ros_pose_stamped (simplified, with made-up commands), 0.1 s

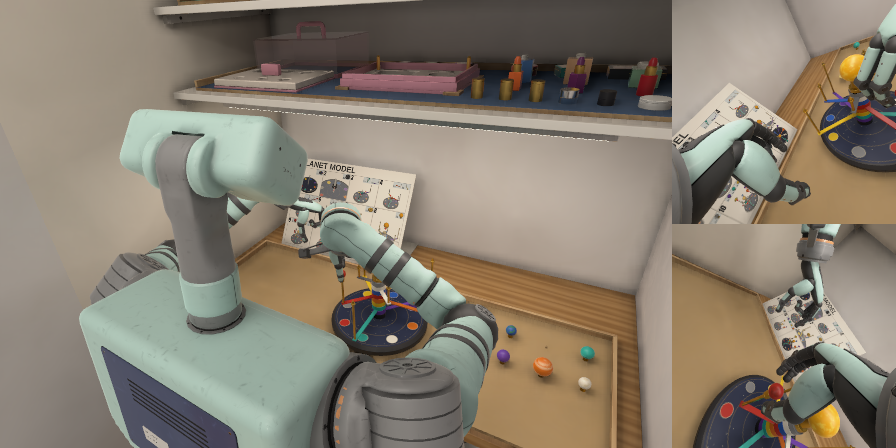R 434 102 188, 6 0 -100, 82 57 5, 36, tips 13 15 104, 20 64 105, 5 64 105. L 531 236 196, -9 -15 -98, -87 50 0, 32, tips 13 -9 105, 13 -69 105, 5 -36 63. Base. Camera -220 -345 737, 72 50 -48, 54 -84 -6
right_pose: {position: {x: 0.4335, y: 0.1018, z: 0.1877}, orientation: {x: 0.462, y: 0.886, z: 0.014, w: 0.028}}
right_gripper: {position: 0.0364}
right_thumb: {thumb_x: 0.0128, thumb_y: 0.0149, thumb_z: 0.1042}
right_index: {index_x: 0.0198, index_y: 0.0637, index_z: 0.1049}
right_middle: {middle_x: 0.0051, middle_y: 0.0641, middle_z: 0.1049}
left_pose: {position: {x: 0.5308, y: 0.2363, z: 0.1956}, orientation: {x: 0.498, y: -0.863, z: 0.044, w: 0.075}}
left_gripper: {position: 0.0316}
left_thumb: {thumb_x: 0.0132, thumb_y: -0.0086, thumb_z: 0.1045}
left_index: {index_x: 0.0129, index_y: -0.0694, index_z: 0.1055}
left_middle: {middle_x: 0.0047, middle_y: -0.0362, middle_z: 0.0625}
base: {forward: 0.0000, left: 0.0000, turn_left: 0.000}

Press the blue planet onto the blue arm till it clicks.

right_pose: {position: {x: 0.4339, y: 0.1019, z: 0.1911}, orientation: {x: 0.462, y: 0.886, z: 0.014, w: 0.028}}
right_gripper: {position: 0.0368}
right_thumb: {thumb_x: 0.0130, thumb_y: 0.0149, thumb_z: 0.1043}
right_index: {index_x: 0.0197, index_y: 0.0638, index_z: 0.1048}
right_middle: {middle_x: 0.0051, middle_y: 0.0647, middle_z: 0.1048}
left_pose: {position: {x: 0.5309, y: 0.2364, z: 0.1955}, orientation: {x: 0.498, y: -0.863, z: 0.044, w: 0.074}}
left_thumb: {thumb_x: 0.0132, thumb_y: -0.0087, thumb_z: 0.1045}
left_index: {index_x: 0.0130, index_y: -0.0695, index_z: 0.1055}
left_middle: {middle_x: 0.0047, middle_y: -0.0362, middle_z: 0.0626}
base: {forward: -0.0001, left: 0.0000, turn_left: 0.000}
